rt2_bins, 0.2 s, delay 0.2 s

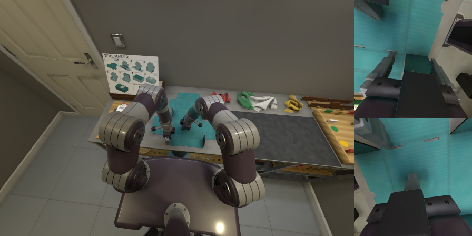R 442 8 18, 0 26 -96, 100 2 0, 0. L 354 99 36, -7 -6 -100, -100 -1 7, 94. Base. Head 6 58. Camera 8 7 858, 53 5 -85, 10 -99 0

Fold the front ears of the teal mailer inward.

0 128 128 128 128 128 128 241 139 128 142 128 125 128 0 128 128 128 128 128
